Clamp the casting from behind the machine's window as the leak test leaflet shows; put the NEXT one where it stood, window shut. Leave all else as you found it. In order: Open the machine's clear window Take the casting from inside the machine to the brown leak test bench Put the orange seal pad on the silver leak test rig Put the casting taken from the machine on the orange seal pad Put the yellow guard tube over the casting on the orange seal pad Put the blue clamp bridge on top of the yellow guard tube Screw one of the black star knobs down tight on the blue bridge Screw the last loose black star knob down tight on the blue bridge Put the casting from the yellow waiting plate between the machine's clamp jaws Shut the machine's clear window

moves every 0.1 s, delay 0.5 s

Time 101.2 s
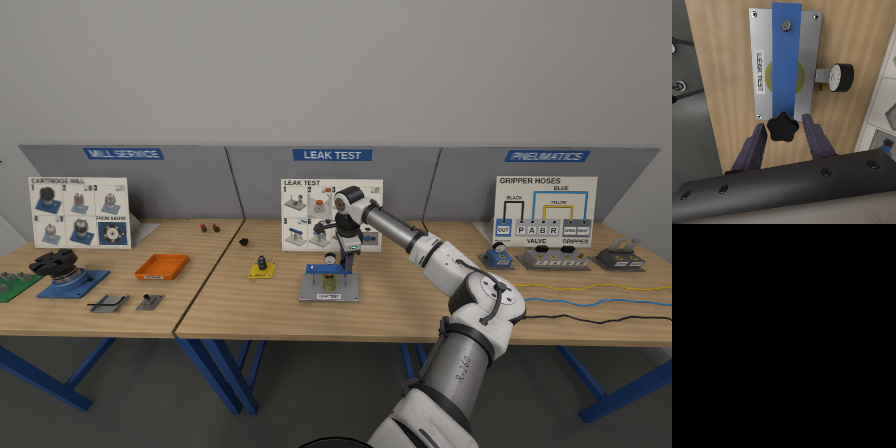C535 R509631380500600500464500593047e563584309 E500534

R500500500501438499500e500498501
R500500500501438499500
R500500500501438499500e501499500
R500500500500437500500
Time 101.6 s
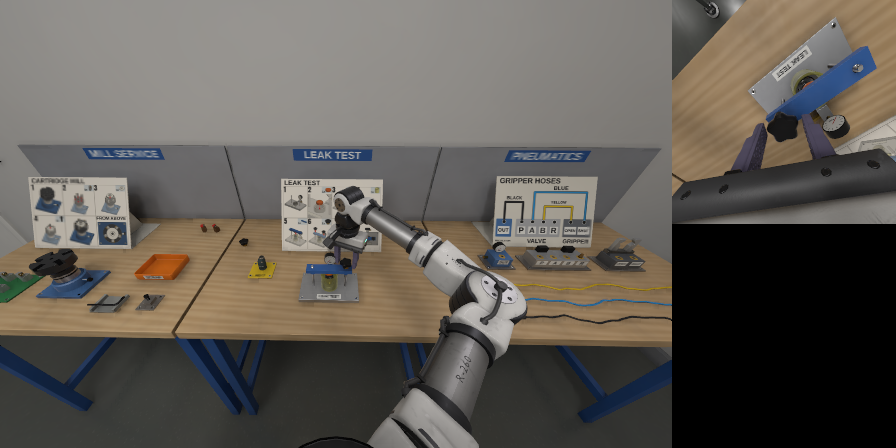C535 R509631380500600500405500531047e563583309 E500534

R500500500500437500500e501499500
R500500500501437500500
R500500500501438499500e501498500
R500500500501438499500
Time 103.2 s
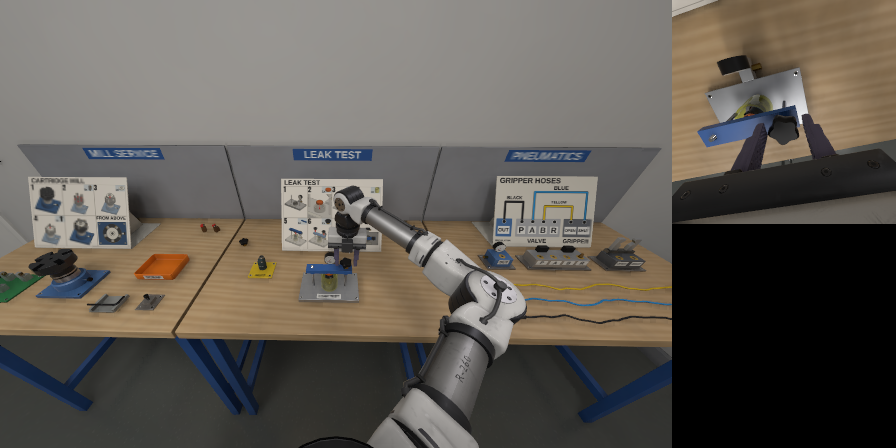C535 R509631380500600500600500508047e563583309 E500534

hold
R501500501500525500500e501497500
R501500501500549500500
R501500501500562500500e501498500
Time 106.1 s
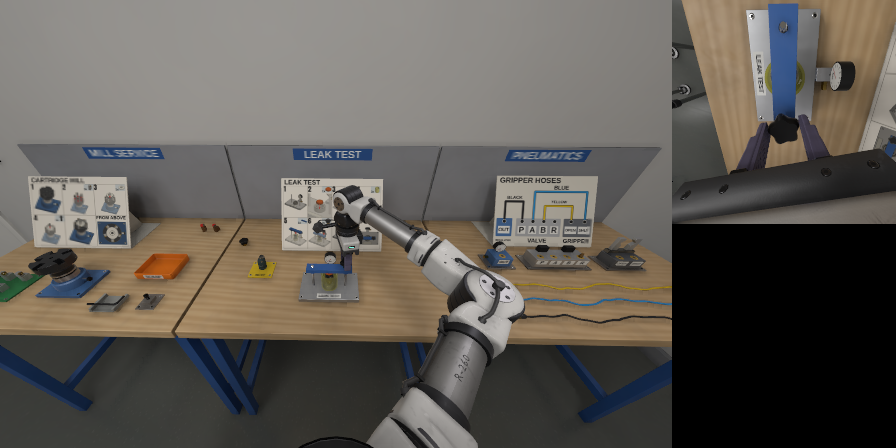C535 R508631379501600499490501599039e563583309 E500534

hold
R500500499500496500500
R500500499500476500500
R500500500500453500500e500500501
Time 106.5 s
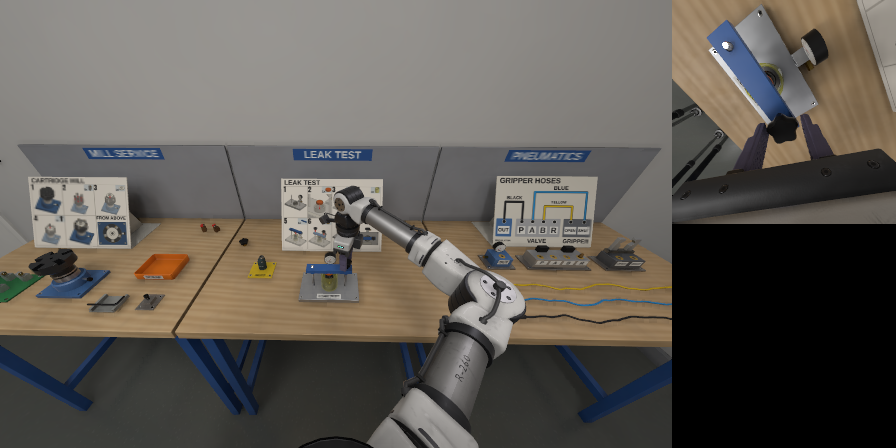C535 R509631380500600499535500594050e563583309 E500534

R499500500501440500500
R499500500501437499500e500499501
R500500500501437499500
R500500500501437499500e500498501
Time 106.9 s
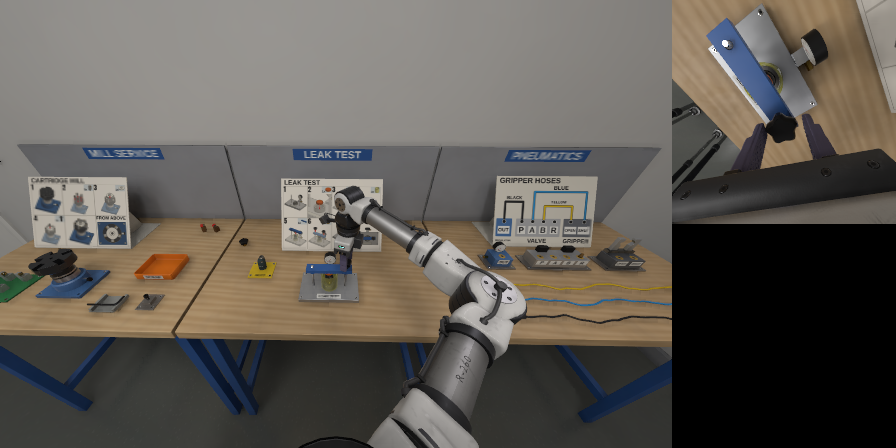C535 R509631380500600500530500595048e563583309 E500534

R500500500500438500500
R500500500500438500500e500498501
R500500500500437500500
R500500500501437499500e500499501
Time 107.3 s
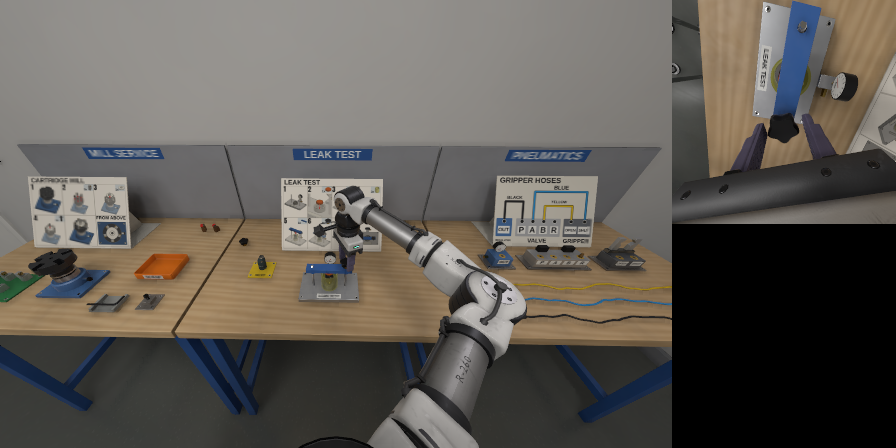C535 R509631380501600500450500587048e563584309 E500534

R500500500501438499500e500499500
R500500500501438499500
R500500500500437500500e501499500
R500500500500437500500
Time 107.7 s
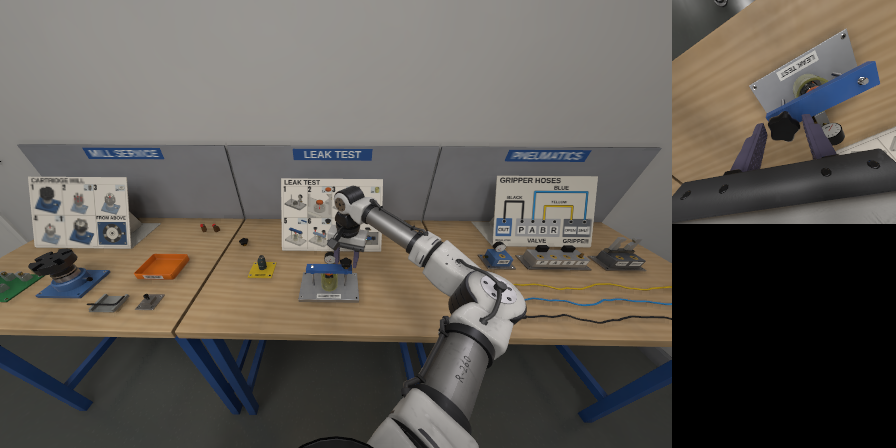C535 R509631380500600500401500516048e563584309 E500534

R500500500501438499500e500499501
R500500500501438499500
R500500500501437499500e501499500
R500500500500437500500
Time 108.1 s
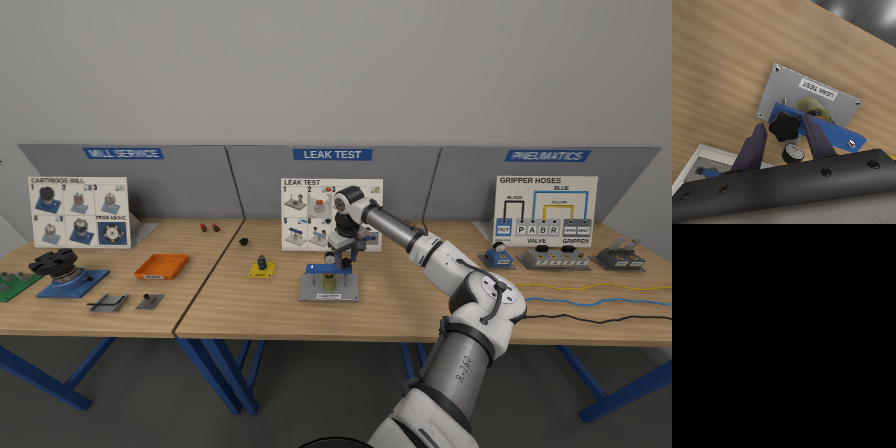C535 R509631380500600500425500434048e563583309 E500534

R500500500500437500500e501498500
R500500500501438500500
R500500500501438500500e501498500
R500500500501437499500
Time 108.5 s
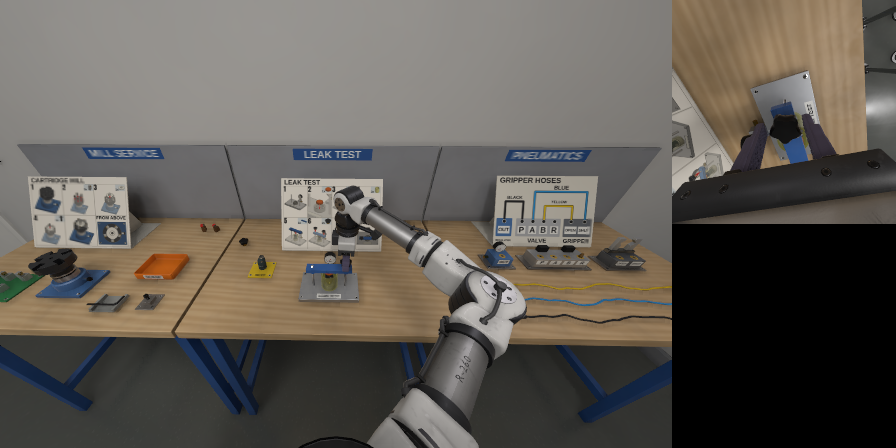C535 R509631380501600500503500400048e563583309 E500534

R500500500501437499500e500499501
R500500500501442500482
R501500500500462500500
hold
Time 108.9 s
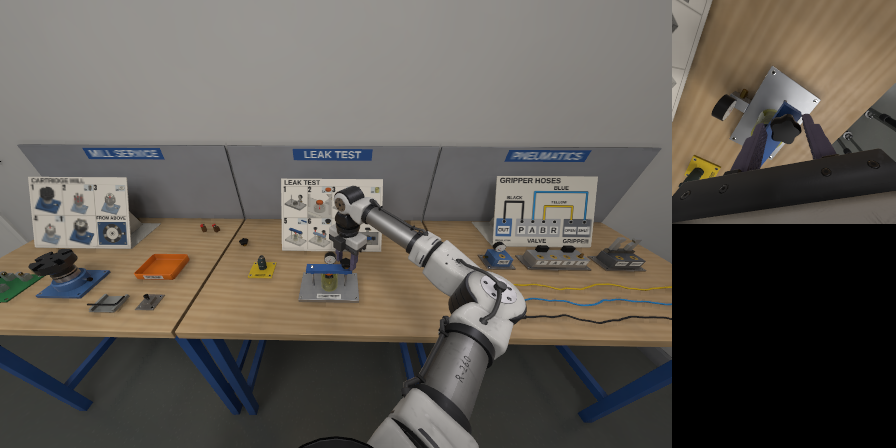C535 R509631380500600500580500439048e563583309 E500534

hold
R500500500500500500500
hold
R501500501500504500500e501496500
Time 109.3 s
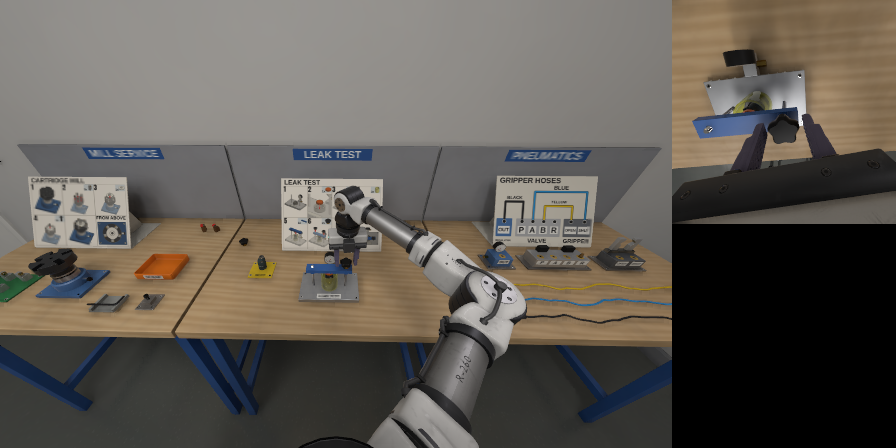C535 R509631380500600500598500518048e563583309 E500534

R501500501500525500500e501497499
R501500501500548500500
R501500501500561500500e501500500
R501500500499563500500
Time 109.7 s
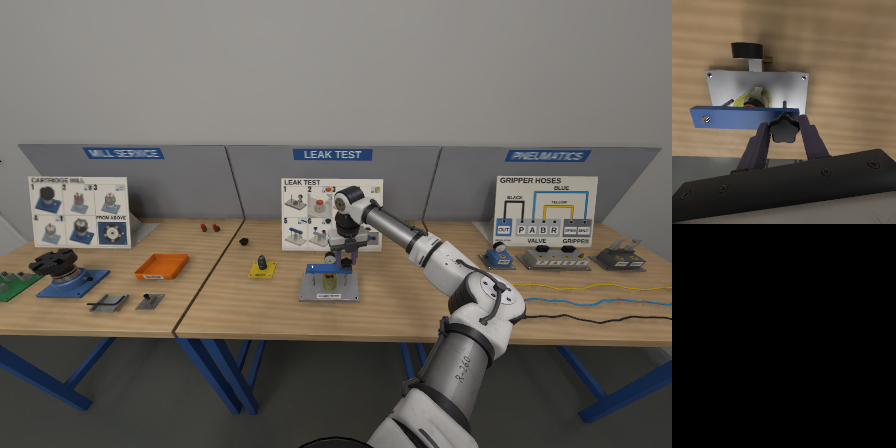C535 R508631380500600499597500525038e563584309 E500534

R501500501499563501500e500499501
R500500501499564501500
R500500501499564501500e500499501
R500500501499563500500
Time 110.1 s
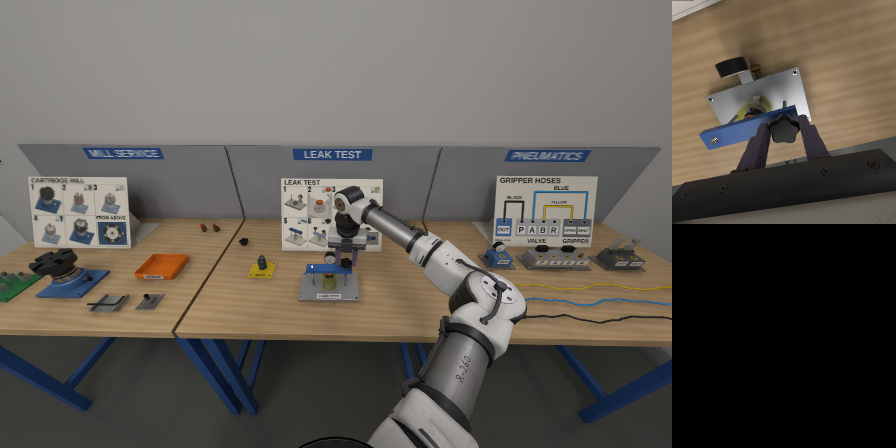C535 R508631380500600500598500482038e563583309 E500534

R500500501499563500500e500499501
R500500501499563501500
R500500502499564501500e500499501
R500500502499564501500
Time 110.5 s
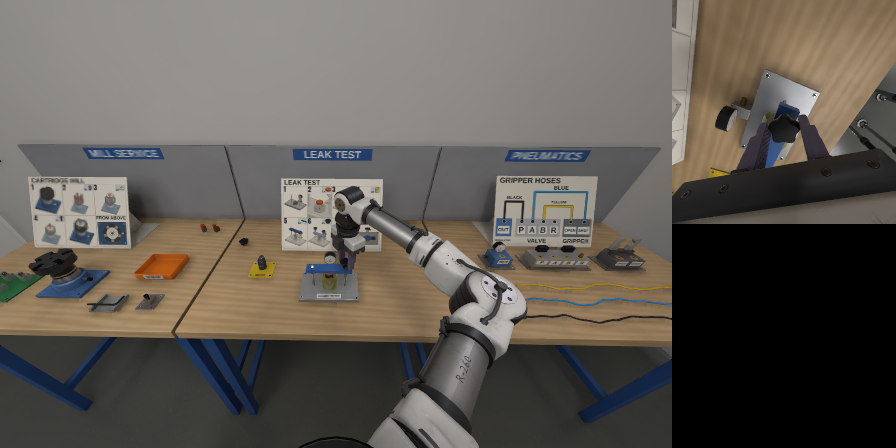C535 R509631380500600500548500412038e563583309 E500534

R500500502499563501500e500499501
R500500502499563502500
R500500503499564502500e500499501
R500500503499564502500
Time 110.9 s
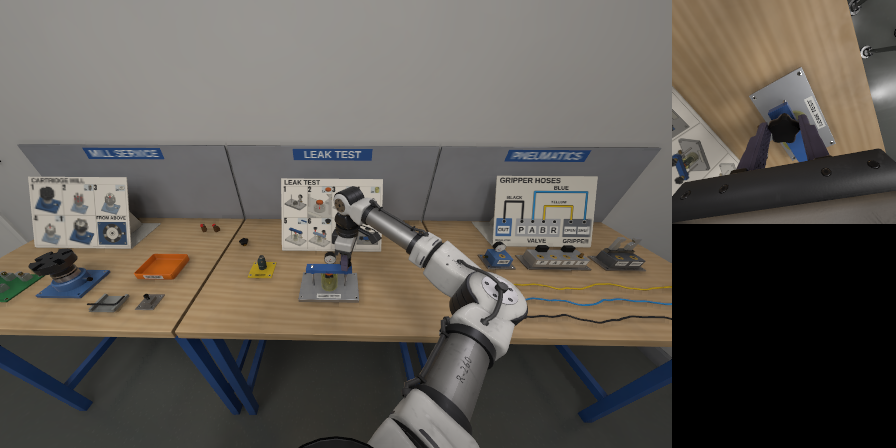C535 R509631379501600500463501407038e564584309 E500534

R500500503500563502500e500500501
R501500503501563502500
R501500503501564501500e502500499
R501500503501564501500
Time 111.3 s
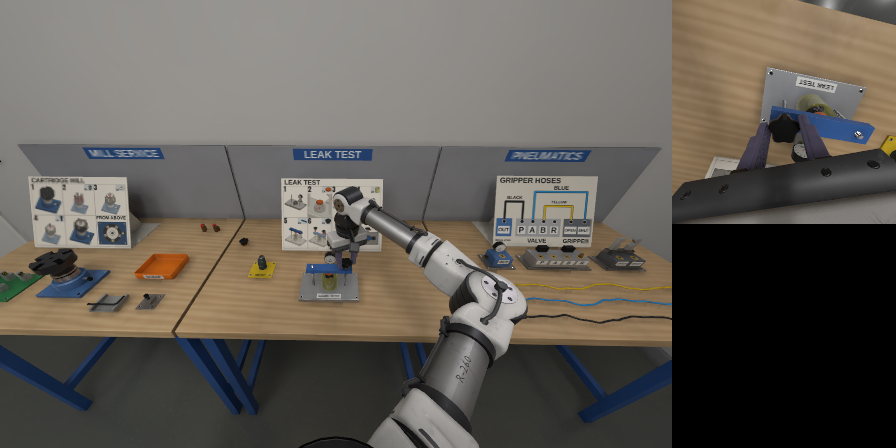C535 R509631379502600500405501470038e564583309 E500534

R501500503501564501500e502500499
R502500503501564501500
R502500502501563501500e502499499
R502500502501559501514
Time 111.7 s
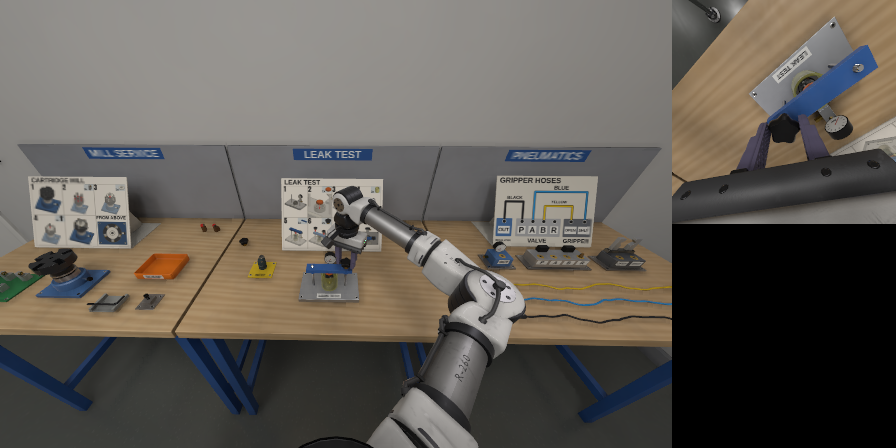C535 R508631379501600499416502555038e563583309 E500534

R502500502501539501509
R502500502501517501500
hold
hold
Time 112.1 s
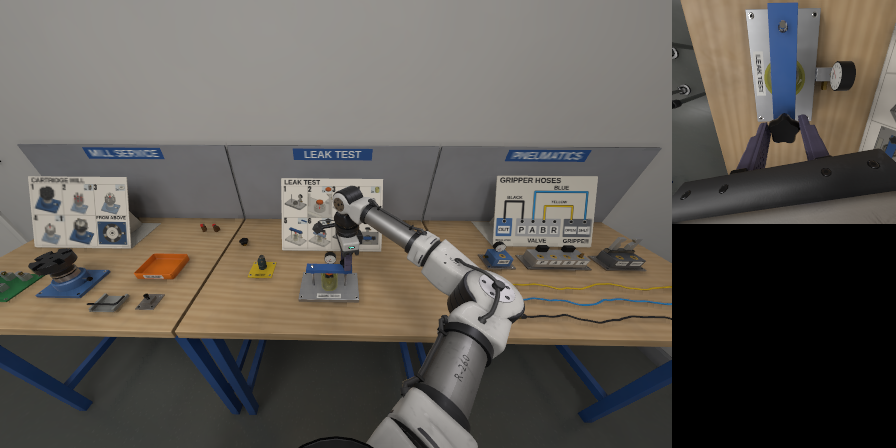C535 R508631379501600499490501600038e563583309 E500534

hold
hold
hold
hold
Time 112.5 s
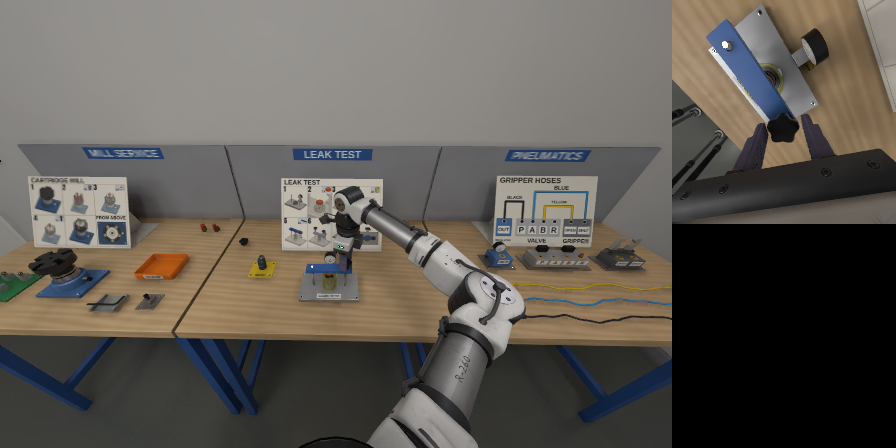C535 R509631380500600500535500594052e563584309 E500534

R500500499500477499500e501497500
R500500499500453499500
R500500500501441499500e500498501
R499500500501440500500
R500500500500440500500e500498501
R500500500500441499500
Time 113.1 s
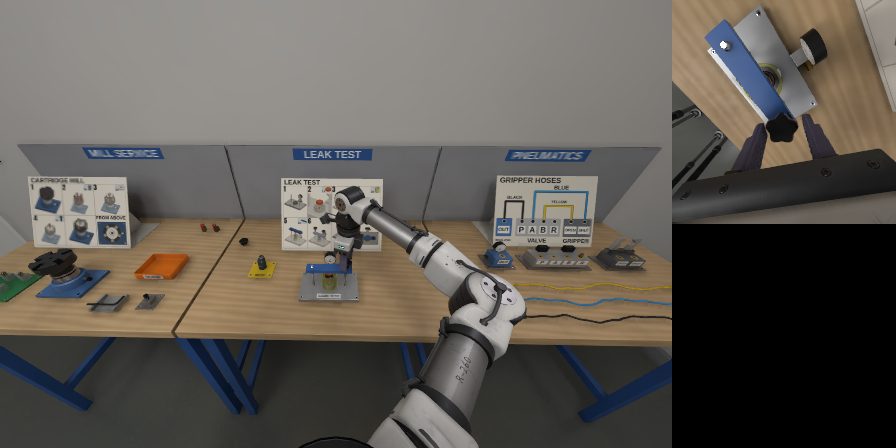C535 R509631380500600500535500594047e563584309 E500534

R500500500501441499500e500498501
R500500500501440500500
R500500500500440500500e500499501
R500500500500440499500
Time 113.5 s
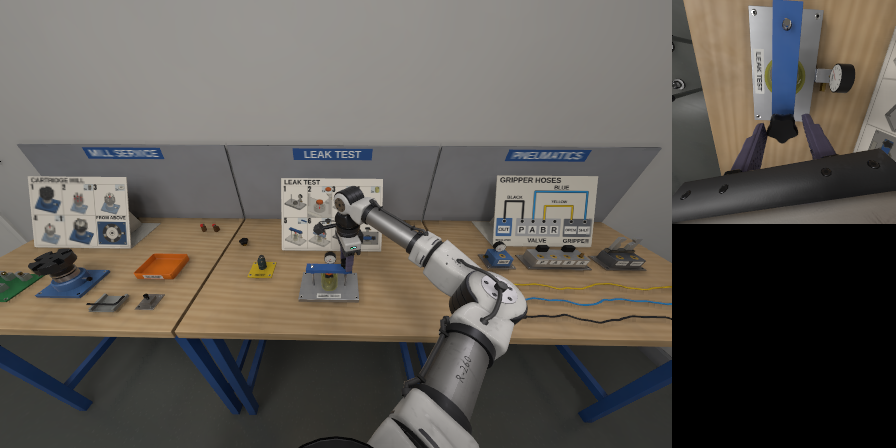C535 R509631380500600500463500593047e563583309 E500534

R500500500501441499500e501499500
R500500500501441500500
R500500500500440499500e500499501
R500500500500440499500
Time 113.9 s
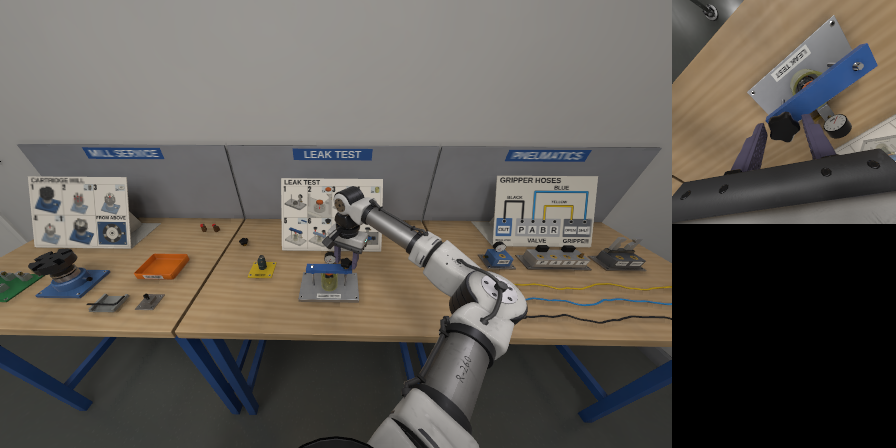C535 R509631380500600500406500534047e564583309 E500534

R500500500501440499500e500498501
R500500500501441500500
R500500500501441500500e500498501
R500500500500440499500
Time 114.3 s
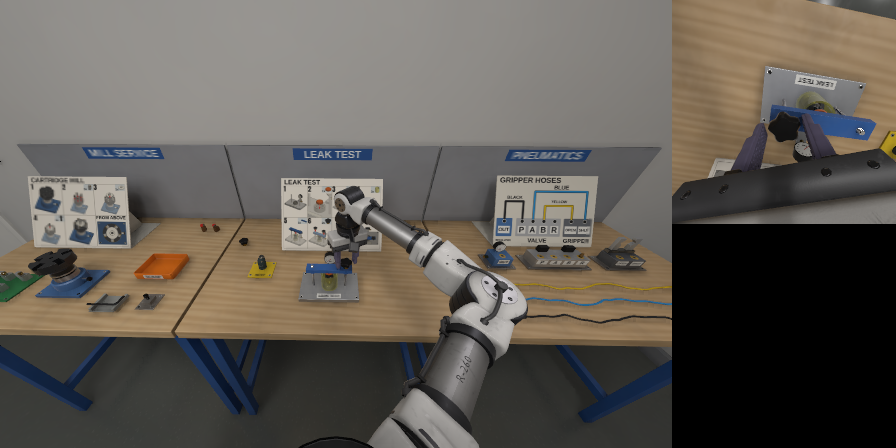C535 R509631380500600500412500453047e564583309 E500534

R500500500500440499500e500498501
R500500500501440500500
R500500500501441500500e501499500
R500500500501445499483
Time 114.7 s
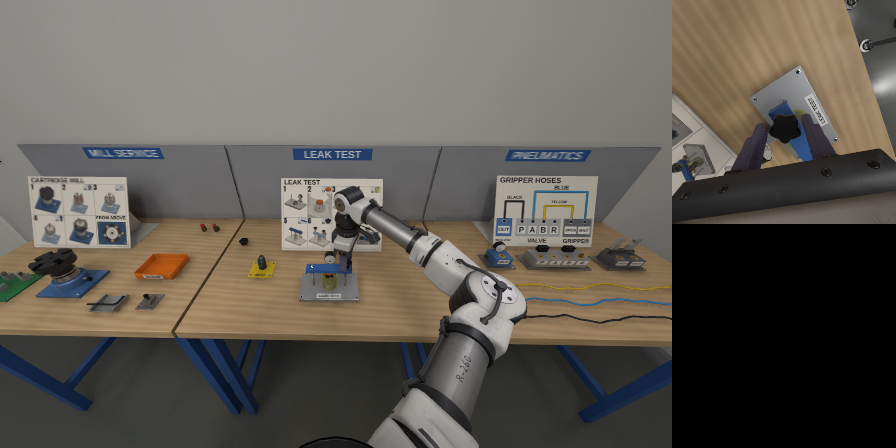C535 R509631380500600500477500403047e563583309 E500534

R500500500500464499500
R500500500500485500500
hold
hold
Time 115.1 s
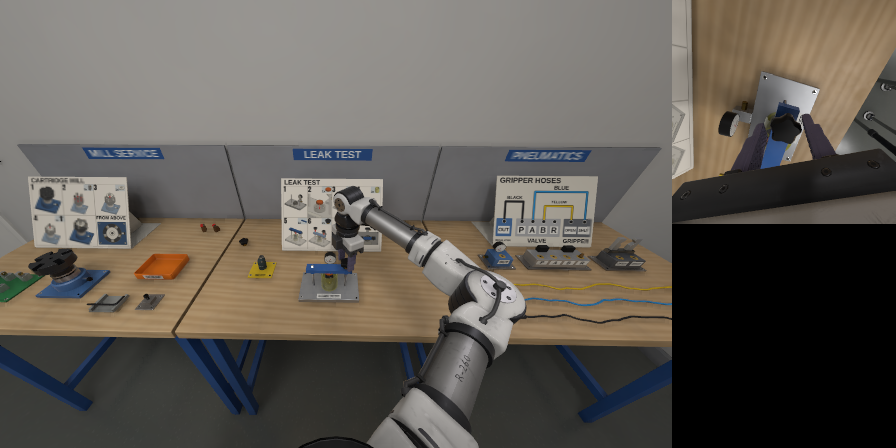C535 R509631380500600500558500418047e563584309 E500534

R500500500
R500500500500504500500
R500500500500524501500e501498500
R500500500500545501500
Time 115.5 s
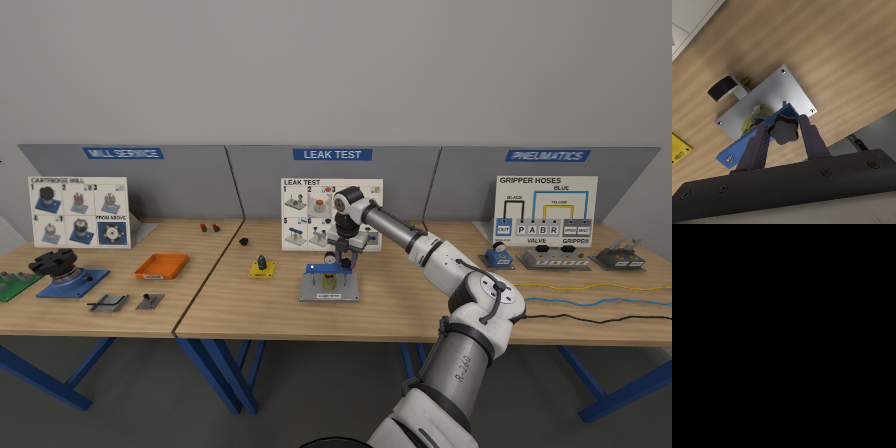C535 R509631380501600500591499459039e563584309 E500534

R500500500500557501500e501500500
R500500500500559501500
R500500501500560501500e501499500
R499500501500560501500
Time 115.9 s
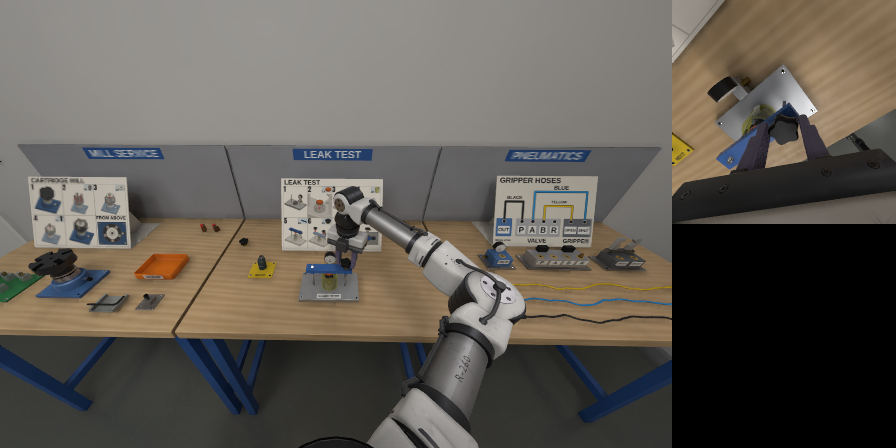C535 R509631380501600500589499455039e563584309 E500534

R499500501500560501500e501499500
R499500501500559501500
R499500502500559501500e501500500
R499500502500560502500
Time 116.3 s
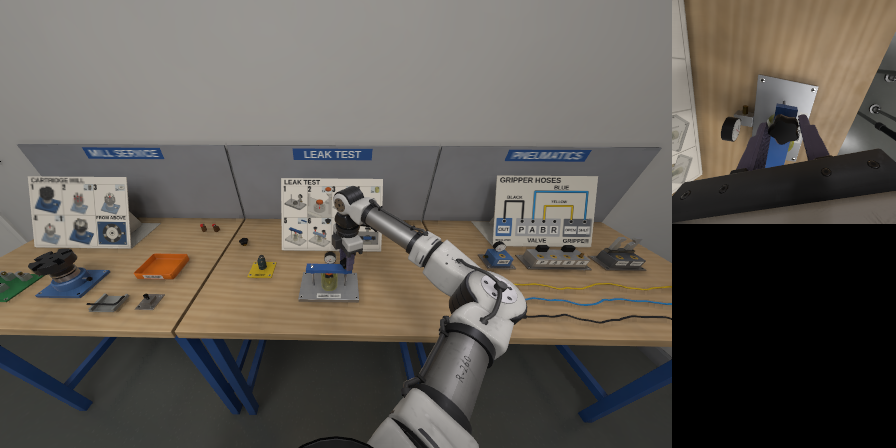C535 R509631379501600500530499405039e563583309 E500534

R500500502500560502500e501500500
R500500503500560502500
R500500503500560502500e501500500
R500500503500560502500
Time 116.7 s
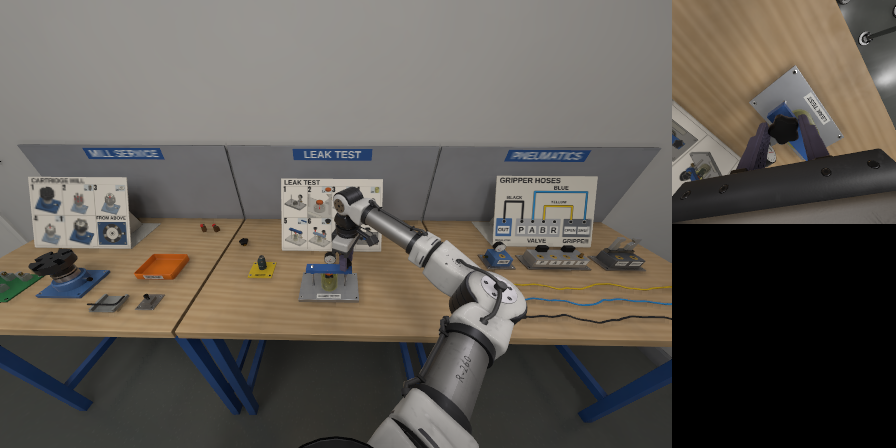C535 R509632379502600500449501414039e563583309 E500534

R500500503500560502500e501501499
R501500503501560502500
R501500503501560502500e503500498
R501500503501560501500
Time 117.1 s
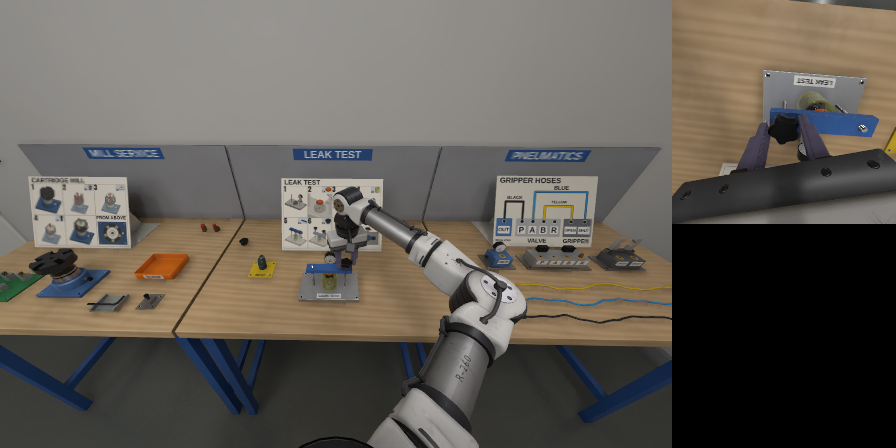C535 R509631379502600500402502481039e563583309 E500534

R501500503501560501500e502500498
R502500502501560501500
R502500502501560501500e502499499
R502500502501556500500
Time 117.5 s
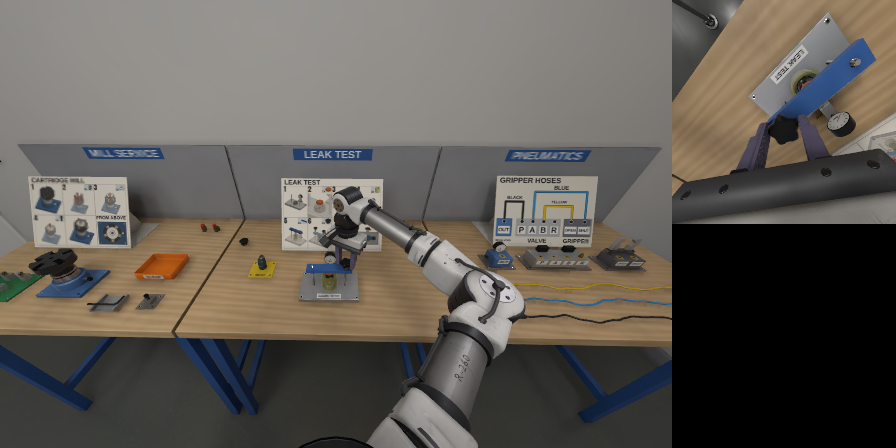C535 R508632379501600499420502561039e563583309 E500534

R502500502501537500500
hold
R502500501501503500500
hold
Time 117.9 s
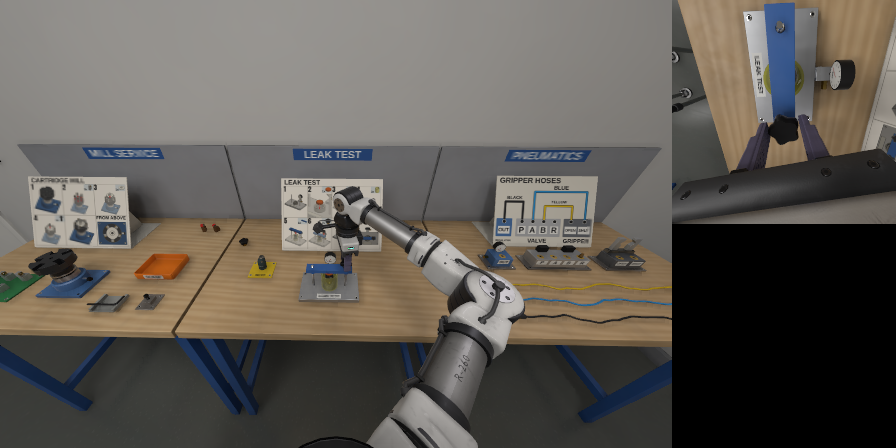C535 R508632379500600499492501600039e563584309 E500534

hold
R500500500500500500500
hold
hold
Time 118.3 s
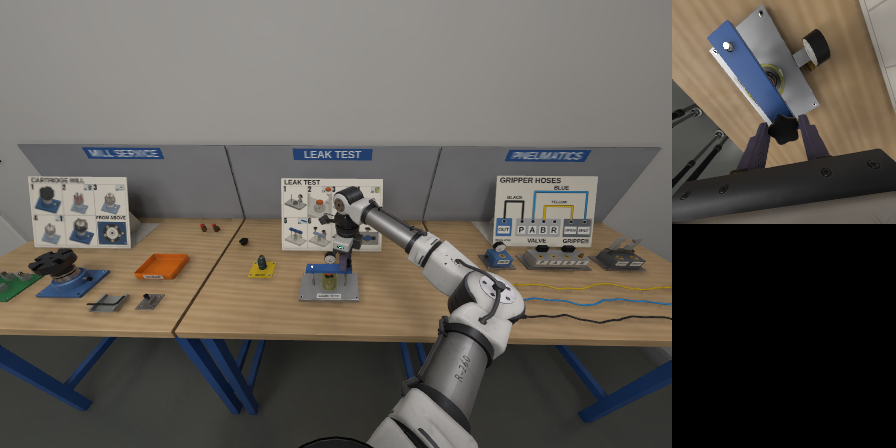C535 R508632380500600499535501594039e563584309 E500534

hold
R501500500500500500514
R500500500500500500512
hold
R500500500
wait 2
R500499500
R500487500500499500500
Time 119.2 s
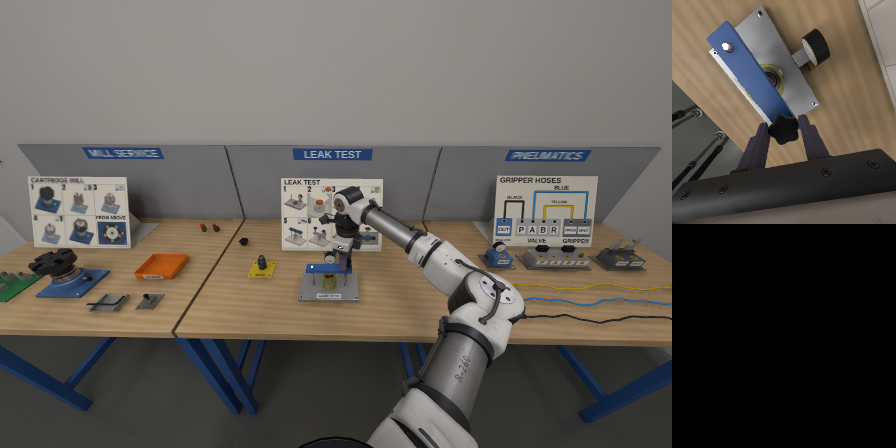C535 R508632379500600499536501593039e563584309 E500534

R500473500500497500509
R492474502501480500500
R482487505501459499500e487491512
R475497507500445499500e483496515
R474500508500441499500e482496515
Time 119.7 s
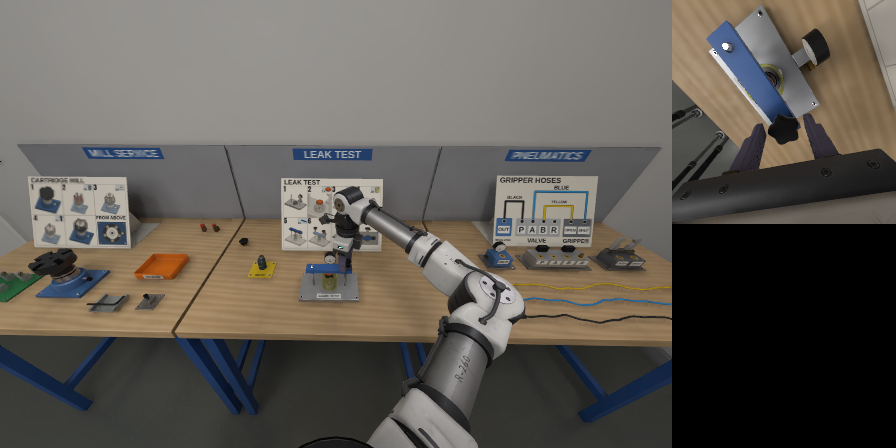C535 R508631379500600499535501593051e563584309 E500534

R474500507501441500500e482499515
R474500507501441500500e483500513
R474502507501441500500e482500513
R474504507501441499500e481500513
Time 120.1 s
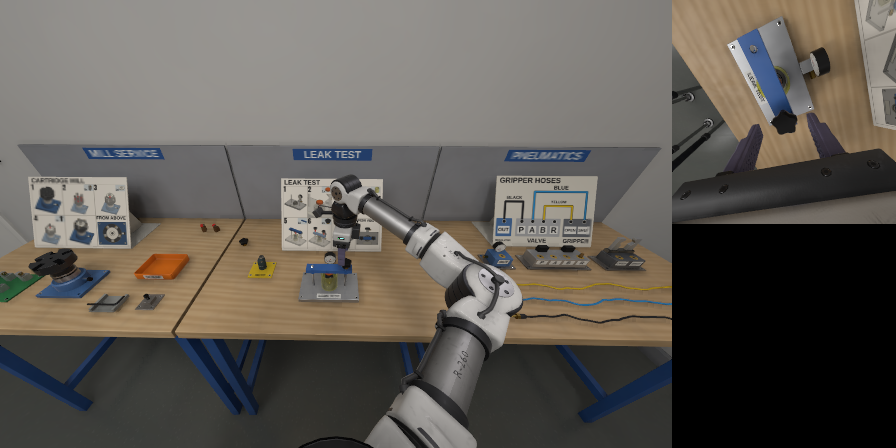C535 R505623380500600500508500600060e561580312 E500534

R474504507501441500500e481502513
R474505507501441500500e480502513
R474506507501441500500e480503512
R474507507501441499500e480503511
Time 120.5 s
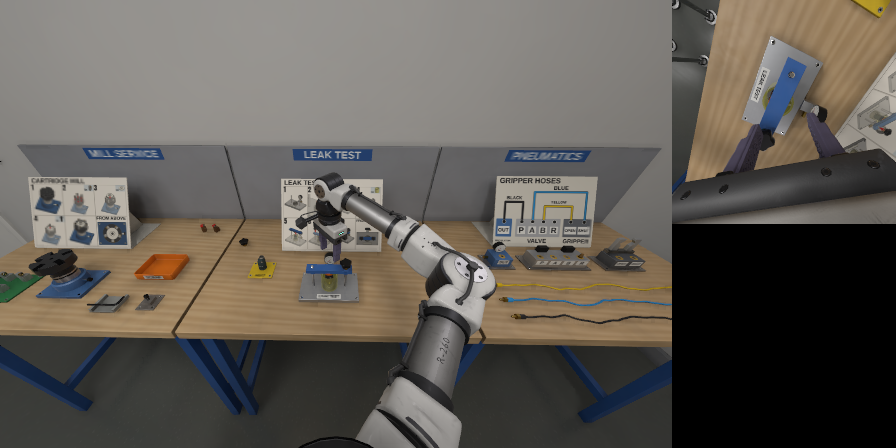C535 R494623383501600500432501573060e553580317 E500535

R474506507501441499500e479500511
R474507506501441499500e478502511
R474507507501441500500e480503509
R474508507500441500500e477503510
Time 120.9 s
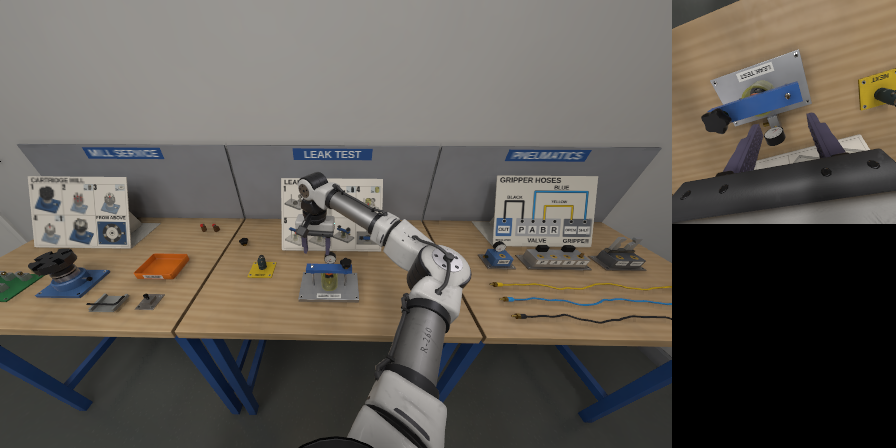C535 R483624386500600500400500498060e546579322 E500535

R474510507501441500500e477502510
R474511507501441500500e477505508
R474510507501441500500
R474510507501441499500e476503508
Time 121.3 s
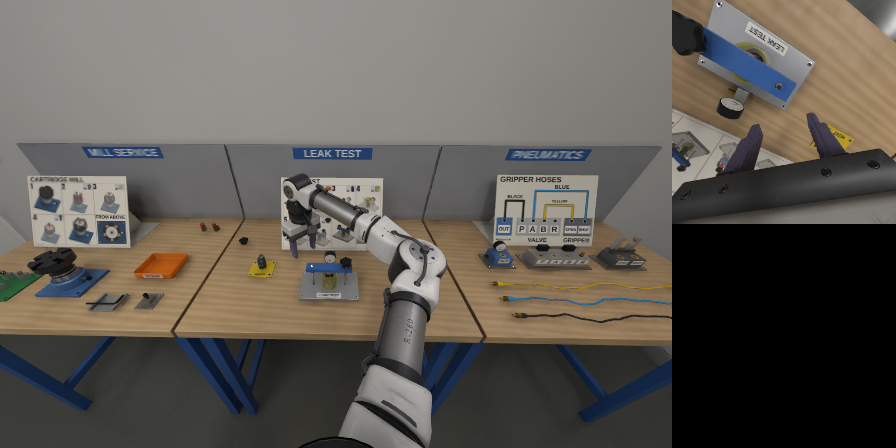C535 R473626389501600501435501424060e537579327 E500534

R474509507502441499500e476501506
R475509507501441500500e476502505
R474509507501441500500e474502505
R474510507501441500500e473500505
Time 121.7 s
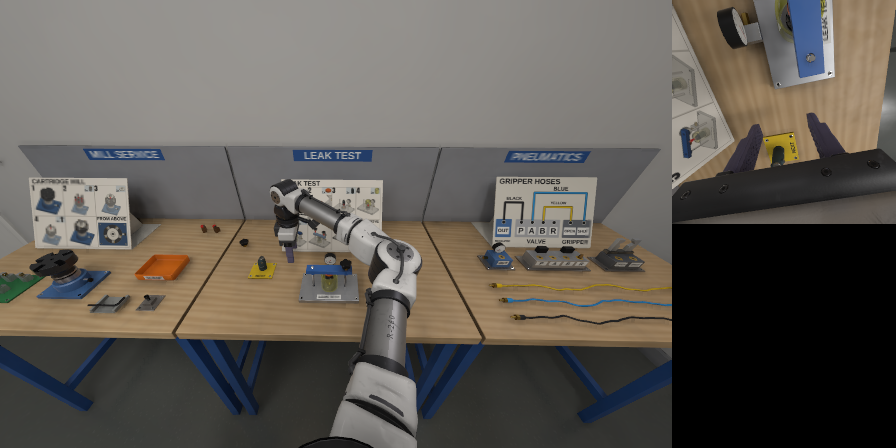C535 R462632392500600500512500401060e528583330 E500535

R474511507501441500500
R476511506501443500500
R483507504501460500500
R493503502
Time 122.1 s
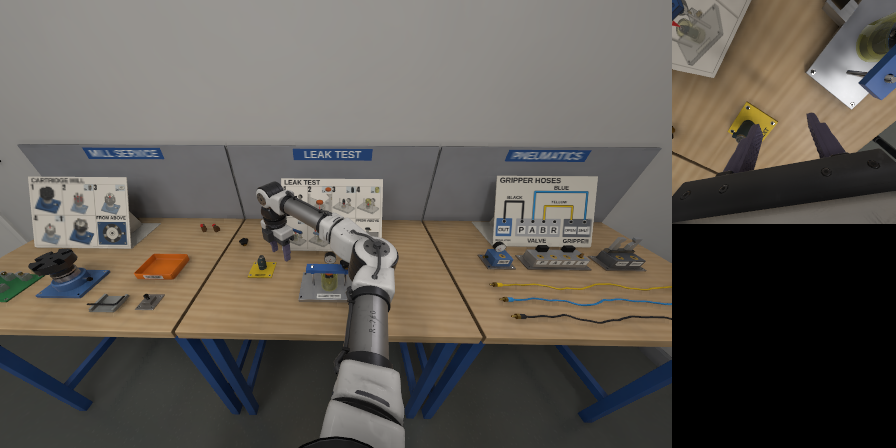C535 R452635395500600500582500443060e517583333 E500534

R499500501501497500500
hold
hold
R500500500500500500500 B503503500
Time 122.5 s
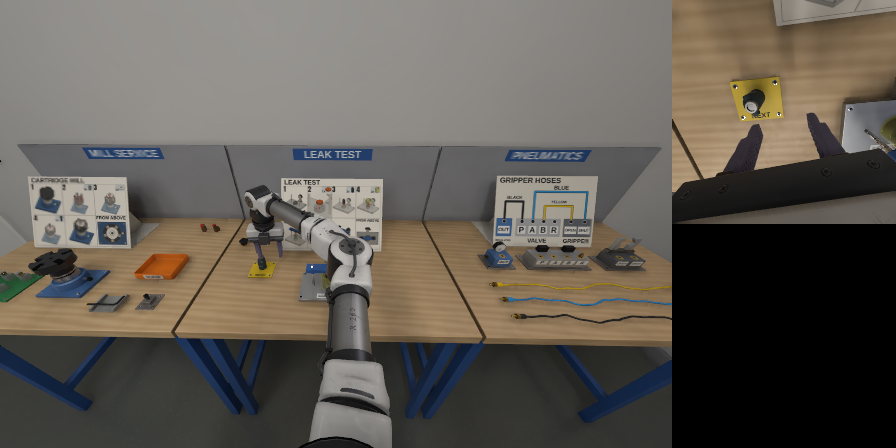C535 R441639398500600499598500522060e505584335 E500534

B509509500
B517517499
B525525499
B532532499
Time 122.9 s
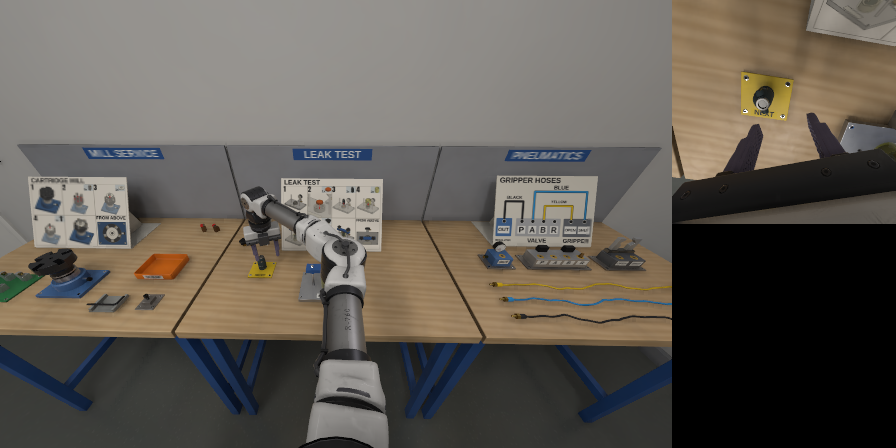C535 R439640398500600500593500536060e503585335 E500534

B537537499
B540540498
B541541498
B541541499
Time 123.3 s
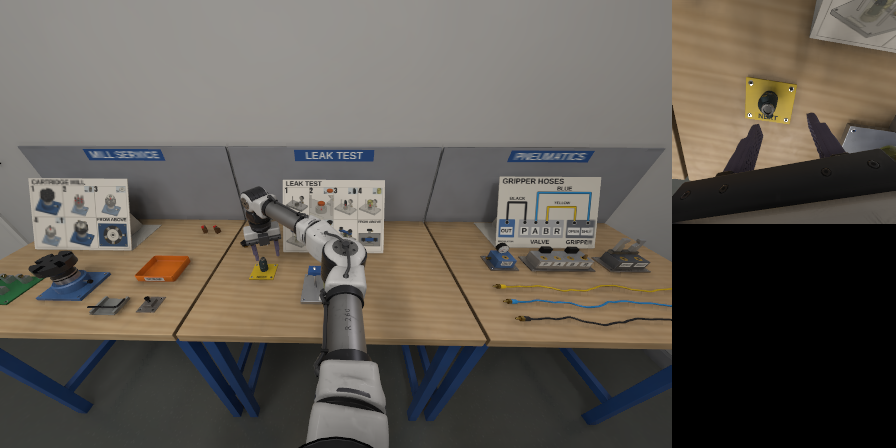C535 R439640398500600500593500536060e503585335 E500534

B539539499
B535536499
B530530499
B524524499
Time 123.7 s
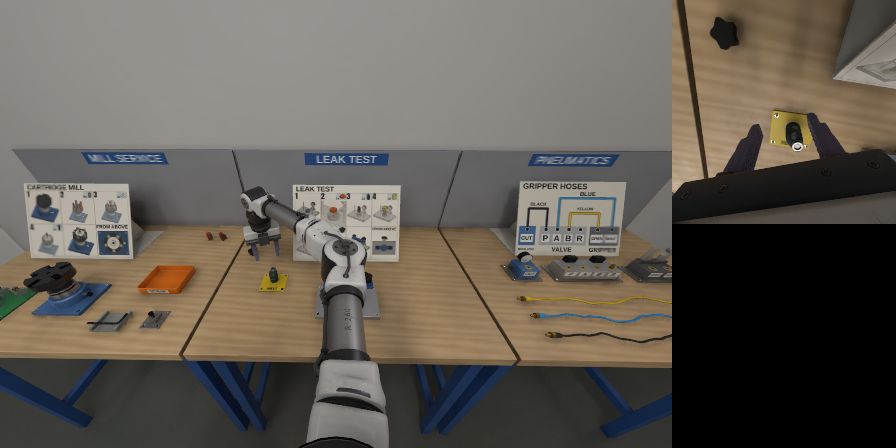C535 R439640398500600500593500536060e503585335 E500534

B517517499
B509509499
hold
hold
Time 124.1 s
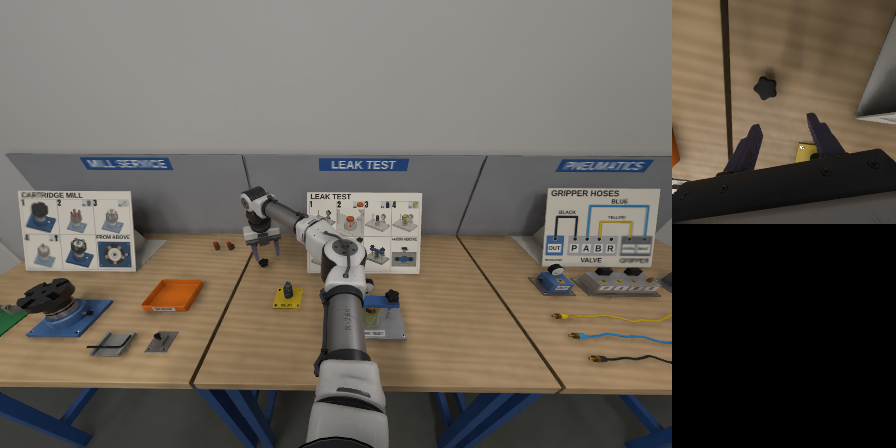C535 R439640398500600500593500536060e504585334 E500535

hold
hold
hold
hold
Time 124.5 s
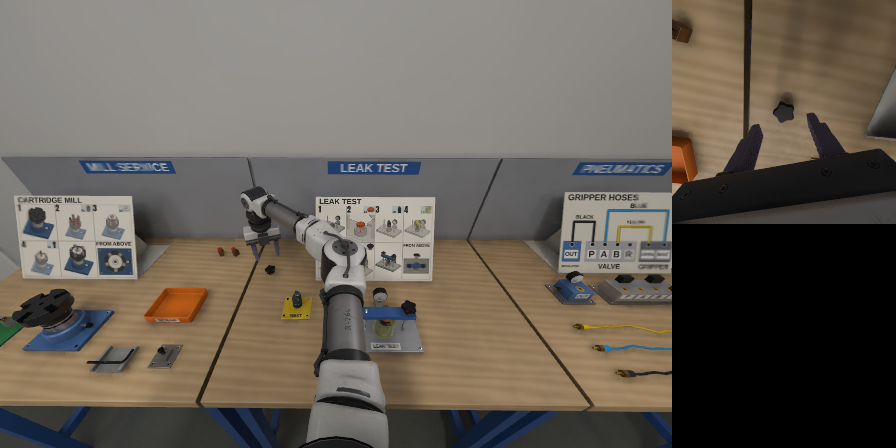C535 R439640398501600500593499536060e504585334 E500535

R500502500
R500512499
R501523497
R501527497
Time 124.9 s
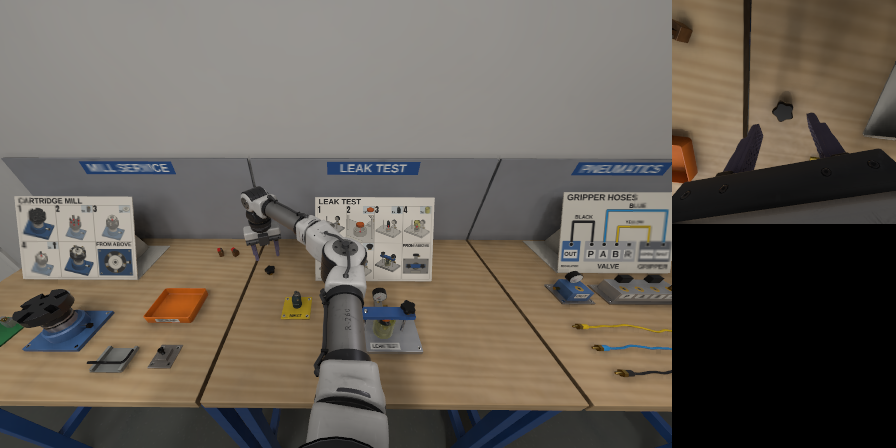C535 R439640398500600500593500536060e504585335 E500534

R501525498
R500521499
R500517499
R501515500
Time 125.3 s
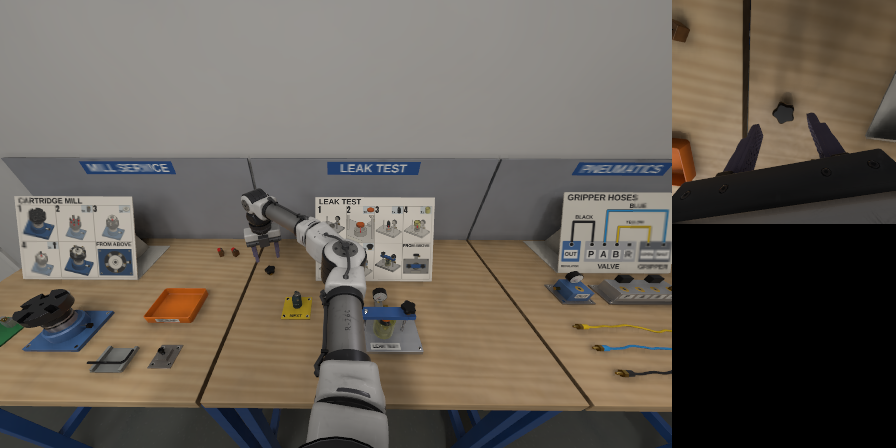C535 R439643398500600500593500536060e504586335 E500534

R500514500
R500509500
hold
hold
